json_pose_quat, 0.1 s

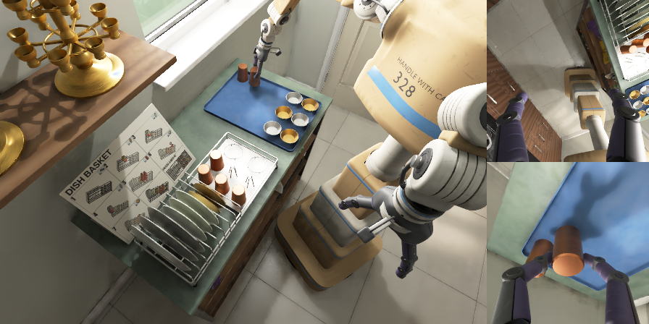R 117 -711 941, 22 -11 -97, 45 89 0, 41, tips 0 -29 145, 0 29 146. L 440 172 1338, 0 0 -100, 0 -100 0, 126, tips 0 75 146, 0 -74 147. Base. Camera 728 179 1848, -28 -45 -85, -86 52 1
{"right": {"position": [0.117, -0.711, 0.941], "rotation": [0.121, 0.228, 0.966, -0.030], "gripper": 0.041, "thumb": [0.000, -0.029, 0.145], "index": [0.000, 0.029, 0.146]}, "left": {"position": [0.440, 0.172, 1.338], "rotation": [0.001, -1.000, 0.000, 0.001], "gripper": 0.126, "thumb": [0.000, 0.075, 0.146], "index": [0.000, -0.074, 0.147]}, "base": [0.000, 0.000, 0.000]}

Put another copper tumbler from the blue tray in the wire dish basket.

{"right": {"position": [0.144, -0.680, 0.964], "rotation": [0.120, 0.228, 0.966, -0.028], "gripper": 0.026, "thumb": [0.000, -0.003, 0.136], "index": [0.000, -0.009, 0.130]}}
